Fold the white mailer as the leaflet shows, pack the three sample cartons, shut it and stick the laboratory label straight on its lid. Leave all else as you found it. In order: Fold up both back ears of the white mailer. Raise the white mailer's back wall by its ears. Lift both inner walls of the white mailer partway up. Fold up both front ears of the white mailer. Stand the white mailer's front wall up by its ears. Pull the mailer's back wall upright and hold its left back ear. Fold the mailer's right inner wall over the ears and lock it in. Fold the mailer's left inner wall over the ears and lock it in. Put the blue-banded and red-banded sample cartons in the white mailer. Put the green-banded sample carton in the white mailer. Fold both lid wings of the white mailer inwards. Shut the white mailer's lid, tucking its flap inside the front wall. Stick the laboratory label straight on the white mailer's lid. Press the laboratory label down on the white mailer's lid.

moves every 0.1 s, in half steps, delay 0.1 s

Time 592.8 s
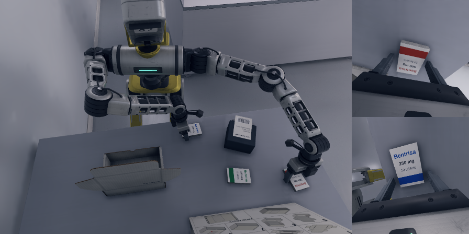C555 R519716384520598504519500402084e442636365 L632715327506598480596500527083e601647403

hold
R500500500500500500497 L498498499500500500497
hold
R500500500500500500497 L500500500
hold
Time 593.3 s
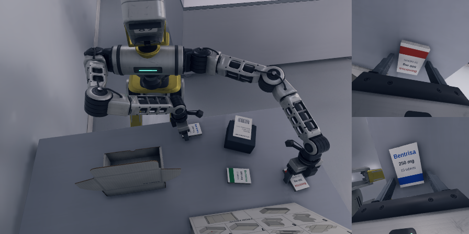C555 R519716384520598504519500402078e442636365 L632715326506598480596500527083e601647403

R500500500500500500497
L500500500500500500497
R500500500500500500497
L500500500500500500497
R500500500500500500497
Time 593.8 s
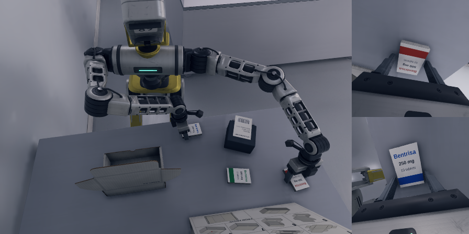C555 R519716384520598504519500402072e442636365 L632715326506598480596500527074e601647403

L500500500500500500497
R500500500500500500497
L500500500500500500497
R500500500500500500497
L500500500500500500497
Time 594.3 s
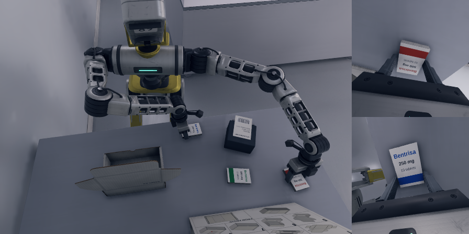C555 R519716384520598504519500402063e442636365 L632715326506598480596500527068e601647403

R500500500500500500497
L500500500500500500497
R500500500500500500497
L500500500500500500497
hold
L500500500500500500497
R498494499 L497494500
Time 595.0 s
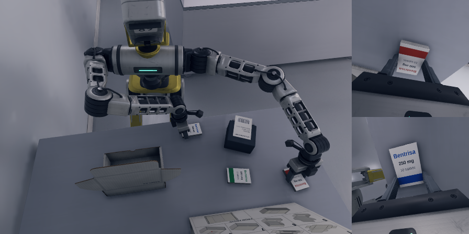C555 R519716384520598504519500402061e442636365 L632715326506598480596500527061e601647403

R490466497500500500497 L490468500500502500500
R475440490 L476440498500508500500
R446442474 L444438498503516500500
R421458464 L417450497503522500500
R411466458 L406456495503526500500
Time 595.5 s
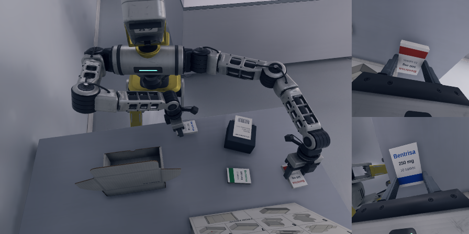C555 R508704378520598504519500402061e428630364 L620703326504598480599499516061e602643407

R408466458500502500500 L404458497503526500500e499478504
R408466458 L403458495504526498500
R408466458 L403458495504526501500
R409466456e408492528 L404458497504526501500
R409466456e411494533 L404458497503528500500
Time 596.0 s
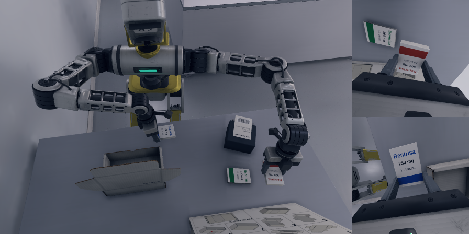C555 R482694367521598503518500402061e400627368 L594691325500599483600498491061e601638406

R408466458502502501500e416500537 L402460497503528500500
R409468456e423504540 L402464500504528501500
R407472455 L401468504504530501500
R406478457499502502500 L399474510502532501500
R405486455 L398482517500534503500
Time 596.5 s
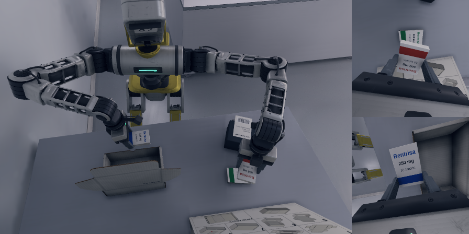C555 R454686353521598503517500401061e378629380 L564681326496599486592498461061e596632399

R405494455 L399488523500536503500e484482482
R405502455 L399494526502538501500e481480479
R403506454500502500500 L399496528500540503500e478484477
R403508454 L399496528500540503500e475486474
R405510455 L399494528500538503500e472484472
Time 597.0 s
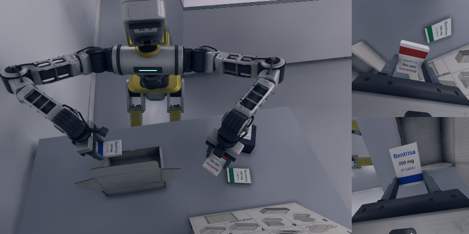C555 R430686342521598503516500401061e366635390 L539679332490599488574500433061e591628393

R405510455 L399496528500538503500e465484466
R404510453499502502500 L399498526500538503500
R404508453 L397502522500536503500
R405508455 L398506514500532503500
R405508455e501502498 L397510506500528503500e436490452
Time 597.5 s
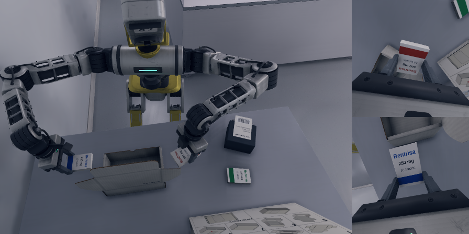C555 R404689329521598503515500401061e362639393 L510680338485599493547501412061e579625382

R411510458500502503500 L397514496500522503500e427490453
R446506474 L397518490499518502500
R484502492500500500500 L399522487497516503500
L400522483497516503500
L402524481497516503500e411514466
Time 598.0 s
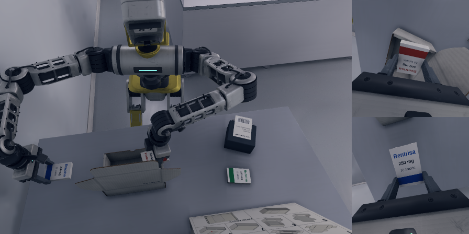C555 R391690323521598503514500401061e363639392 L479685335482598496528501404061e556626369

L399524482497516503500e409516472
L400522483499514502500e407520478
L402522484499514502500e406524485
L412522485497514503500e414524491
L445514488
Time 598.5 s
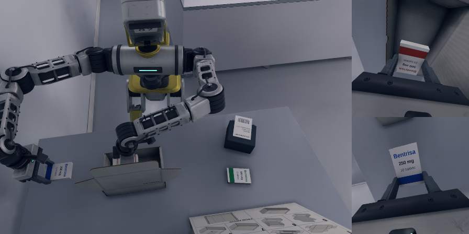C555 R391690323521598503514500401061e363639392 L455691331480598498515501401061e531631363

L479504493499502502500
hold
hold
hold
hold
L501532496
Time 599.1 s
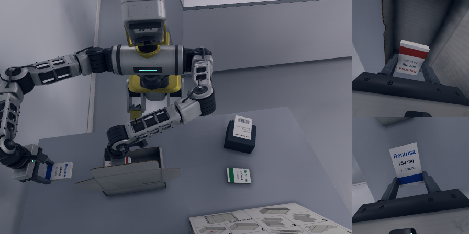C555 R391690323521598503514500401061e363639392 L452692330479598497514500401061e528632363

L502564491
L502576491
L502570494
L503560497497502500500e498526496
L501548498e497518497
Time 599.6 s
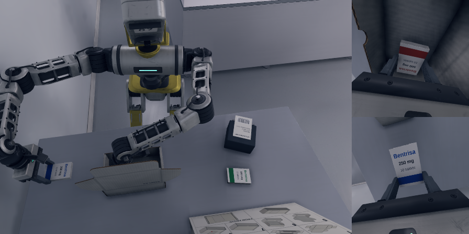C555 R391690323521598503514500401061e363639392 L453711328479598497514499401061e528642361

L500532500500500500500
L499518502500500500512
L499508502500500500500
hold
hold
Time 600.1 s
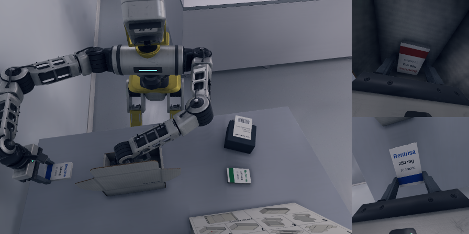C555 R391690323521598503514500401061e363639392 L453715328480598497514500401073e527644361

R507500501 L500494500
R543500504 L500458503
R580502509 L501420506
R596502512 L505404509e512448507
R598502510 L514410511e518446510
R598500510 L548436514500502497500e545456508
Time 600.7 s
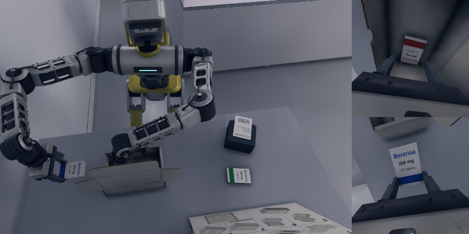C555 R408690325520598503514500401061e367638388 L454698330479598496514499401073e530634363

R599500512 L583466516501504496503e576470508
R599500512 L603484517502506494500e591480512
R599502512 L605492517501506493500e591486518
R598502510 L605496517499504494500e590492522
R598502510 L605496517499504494503e588492528
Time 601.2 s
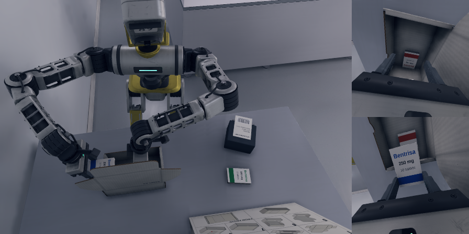C555 R436691329520598503514500401061e377635379 L477690335484599497510499401076e554628367

R596502512 L607498518502506494500e584496533
R596502512 L607498515502506494500
R598502510 L606498509501504493500
R593508509 L607500502501504493503
R571532504 L606502494501506493500e564510542
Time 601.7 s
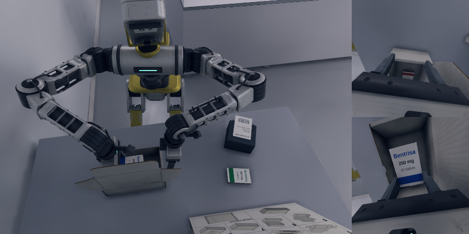C555 R463691332520598503514500401061e393634369 L506689339489599498505498400082e576629378

R547556497 L604504490502506494500e555508543
R522572492e523528485 L604506487502504494500
R506576492500502500500e513526490 L605508483501504493503
R501566496e505526494 L605506480499504494500
R498552499e501526496 L606506481499504494500
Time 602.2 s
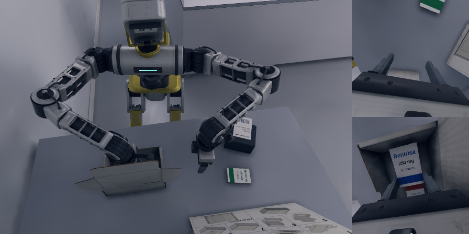C555 R472710331520598503514500401061e400641365 L538691335494600499500499400085e590633389

R498534499 L605506483501506493500
R500518500500500500512 L603508481501506493503
R500508500 L603510481499504494500
L599516483499504494500
L571538489
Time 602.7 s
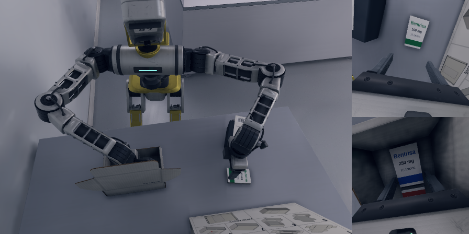C555 R471715331520598503514500401073e400643365 L564693330498600499496499400088e596638396

R500492500 L540558492500502497500e503512500
R499460502 L518544497e500506497
R498426506 Le502504501
R498408509
R495408509500500500497
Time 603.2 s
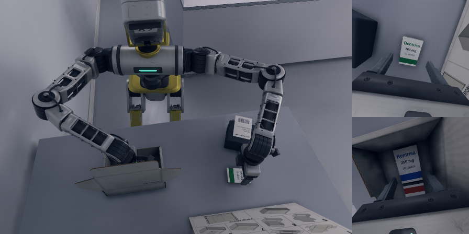C555 R471704332520598503513500401073e398637366 L573702329500600499494499400088e597640397

R480410509
R466412510
R453416510501498498497
R446418510
R444418508501500498497
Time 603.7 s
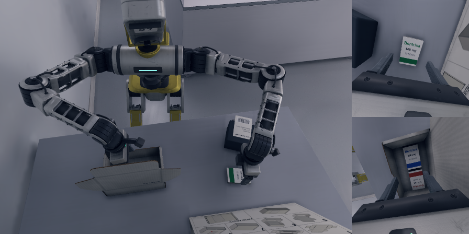C555 R461677334521598503514500401067e389628373 L573702329500600499494499400088e597640397

R442420507e469470531
R438426493503500500497e474476528
R435434478e484484520
R436452455501500498497e496492507
R436470437
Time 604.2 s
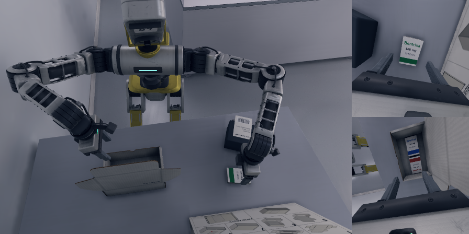C555 R446659332523597504514501401058e383622379 L572702329500600499494499400088e597640397

R441488423500500500497
R445498419500500500500
R448502418500500500497
R454502424500500500500
R469504449500500500497
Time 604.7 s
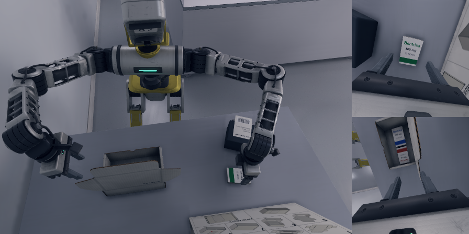C555 R430656311524597505514501401052e394625372 L572701329500600499494499400088e597640397

R488502477
R497502495499500502497 L500500500
hold
R501500498499502502497
hold
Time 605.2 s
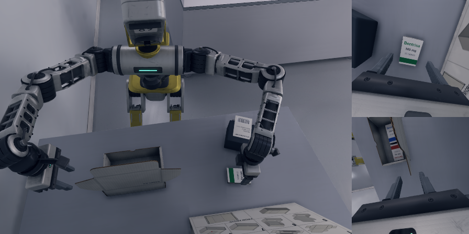C555 R427657306524597505514502401043e397625370 L573702329500600499494499400088e597640397

R500500500500500500497
hold
R500500500500500500497
hold
R500500500500500500497 L500502500500500500497
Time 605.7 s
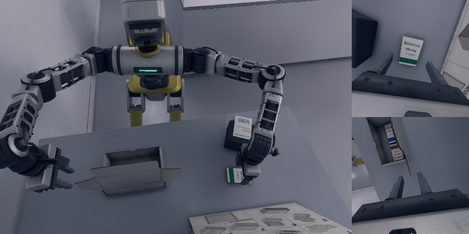C555 R427657306524597505514501401037e397625370 L573702329500600499494499400088e597640397

L500522500
L500546503501498498500
L500556503
L500552500500500500497
L500538500
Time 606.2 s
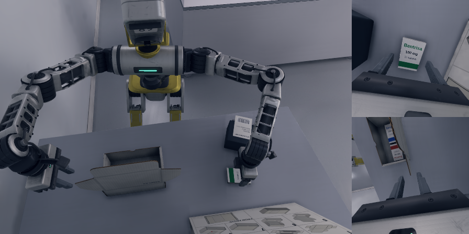C555 R427657306524597505514501401034e397625370 L573711329501600500495500400082e597644396

L500524500
L500512500
hold
hold
L502498501500500500497
